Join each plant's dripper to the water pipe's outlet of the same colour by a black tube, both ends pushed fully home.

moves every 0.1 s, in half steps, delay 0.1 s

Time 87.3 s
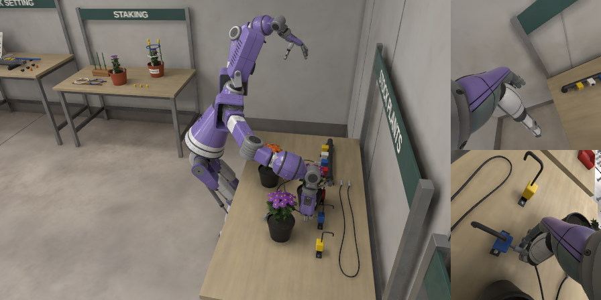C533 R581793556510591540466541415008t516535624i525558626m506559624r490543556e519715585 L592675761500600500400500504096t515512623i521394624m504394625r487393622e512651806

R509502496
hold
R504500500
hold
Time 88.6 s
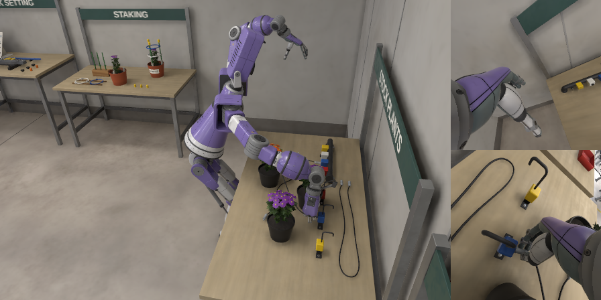C533 R585792555510591540465541416000t513545621i521552624m509556623r490543556e524715587 L592674761500600500400500504096t515512623i521394624m504394625r487393622e512651806

R511502504t507526486i499485493m496486493
R515506506t504520490i495487494m496488494
R514502508
Rt504514494i498489496m498488495
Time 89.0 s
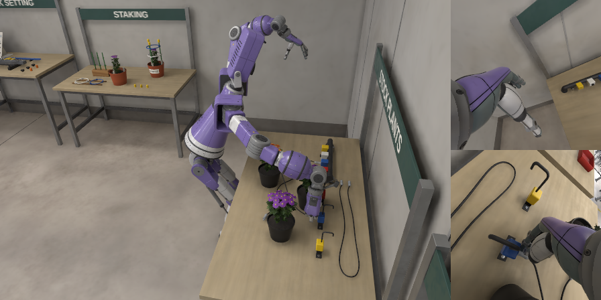C533 R586792554510591539464540416000t514550619i523551624m507556624r490543556e525715587 L592675760500600500400500504096t515512623i521394624m504394625r487393622e512651806

Rt501490505i500504501m500500501r500497510
R509504508t501493505m500497501
hold
Rm500494499
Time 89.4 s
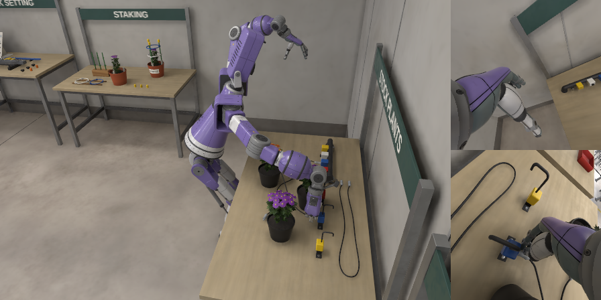C533 R586792554511591539465540416000t513551621i524555625m507558627r490540565e525715588 L592675761500600500400500504096t515512623i521394624m504394625r487393622e512651806

R502500501500500500500t502485504i500501500m500498499
R503504504t502476503i500506500m500503498
R505506512501498498500t502469502i501509500m499507498
R502508517502490497500t502468502i500508500
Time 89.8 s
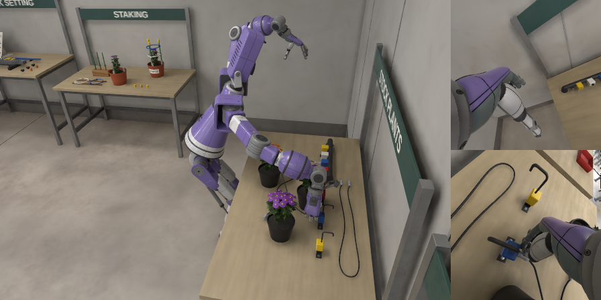C533 R586792553511592539465540415000t515545620i524561625m507561625r490540566e524715587 L592675760500600500400500504096t515512623i521394624m504394625r487393622e512651806

R496506519501484494500t502466504
R485506510497484494500t500491502
R484500505498486492500t499507501
R490500501500490496500t499512500
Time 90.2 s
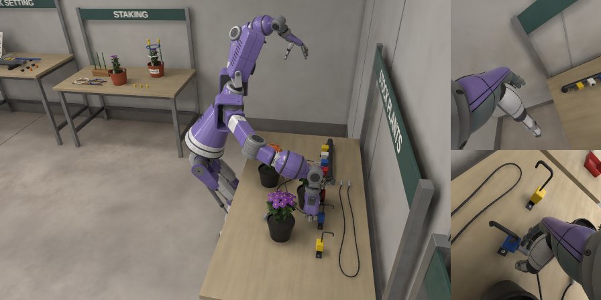C533 R584793556510592539475540412033t516516624i524565625m506565625r490540566e520715586 L593675761500600500400500504096t515512623i521394624m504394625r487393622e512651806

R496500500t499509500
hold
hold
R500504500t500501500
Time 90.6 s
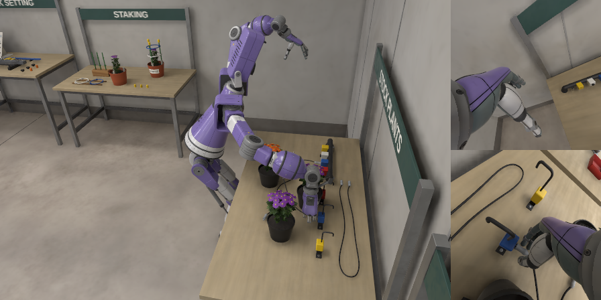C533 R583793556510591540478541411022t515528624i524565625m506565625r490540566e517715585 L593675761500600500400500504096t515512623i521394624m504394625r487393622e512651806

R499506497
R501506498
hold
hold
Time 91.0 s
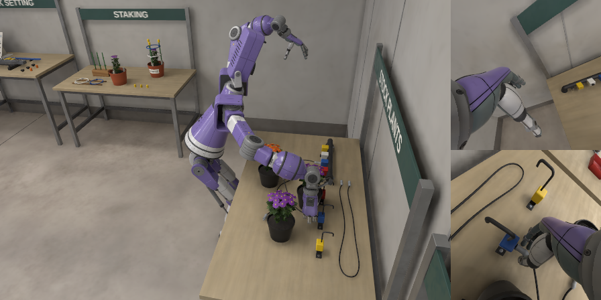C533 R583794556510591540478541411022t515528624i524565625m506565625r490540566e517715585 L592675761500600500400500504096t515512623i521394624m504394625r487393622e512651806

hold
Rt500505500i500495500m500496500
hold
Rt500505500i500495500m500496500
Rt500505500i500495500m500496500
Ri500495500m500496500
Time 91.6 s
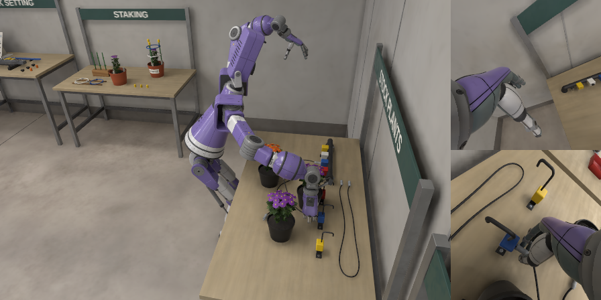C533 R583794556510591540478541411013t515532624i524561625m506561625r490540566e517715585 L592675761500600500400500504096t515512623i521394624m504394625r487393622e512651806

Rt500499500i500499500m500496501
Rt500503499i499497499m500499500
Rt500510497i499495498m500498498r500500499
Rt501516495i499492497m500496497r500500497
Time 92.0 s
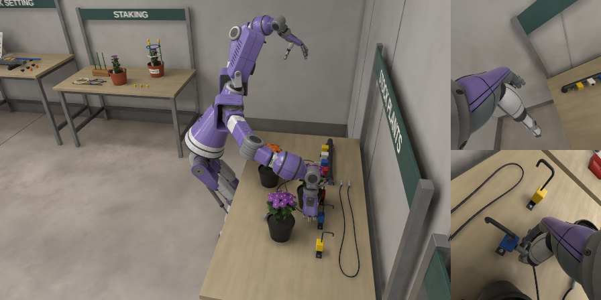C533 R583794556510591540478541411011t515533625i524559626m506559625r490540566e517715585 L592675761500600500400500504096t515512623i521394624m504394625r487393622e512651806

Rt501516495i499492497m500494497
Ri498491497r500500497
R500500500r500500497
hold
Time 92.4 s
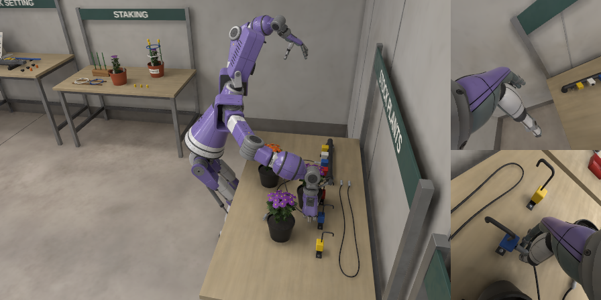C533 R583794556510591540478541411009t515535624i524559626m506558625r490540562e517715585 L592675761500600500400500504096t515512623i521394624m504394625r487393622e512651806

Rr500500497
hold
R503498499t503524491i497487495m499490495r500501497
R508498498t505535482i496481491m499484491
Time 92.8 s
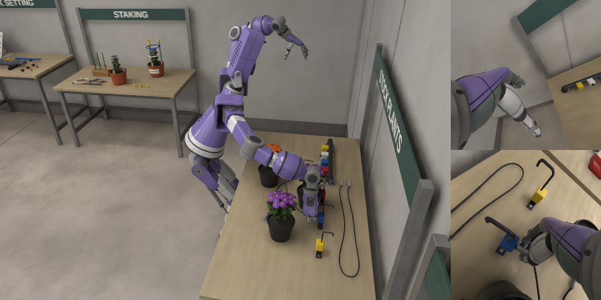C533 R583794556510591540478541411008t515535624i524559626m506558625r490541559e517715585 L592675761500600500400500504096t515512623i521394624m504394625r487393622e512651806

R515498497t505537481i496480491m499483491
R521498496i497479491r500501499
R523498497r500501499
R521498500t509537481m500482491r500501499
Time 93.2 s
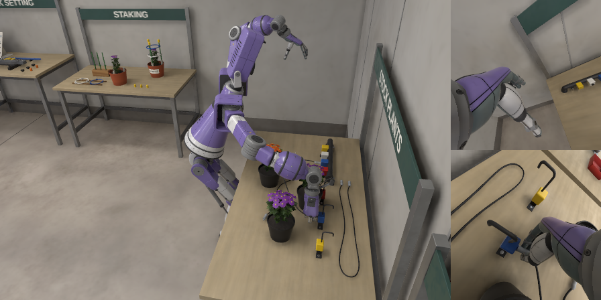C533 R584794555509591540477541412007t512536624i520558625m505559625r490542557e520715586 L592675761500600500400500504096t515512623i521394624m504394625r487393622e512651806

R521496500m500482490r500501499
hold
Rt508537480
hold
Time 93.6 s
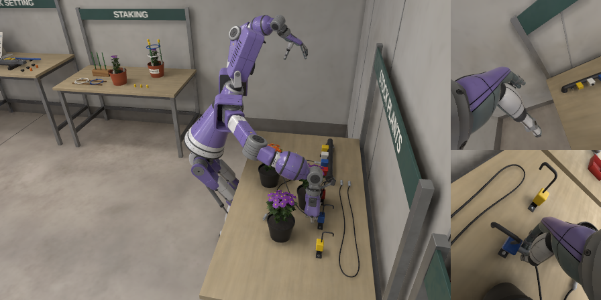C533 R585794555509591540477541412008t511535624i520557625m509558625r490543556e521716586 L592675761500600500400500504096t515512623i521394624m504394625r487393622e512651806

R516498500
hold
hold
hold
R503500502499500497500t505520493i500489496m498491496
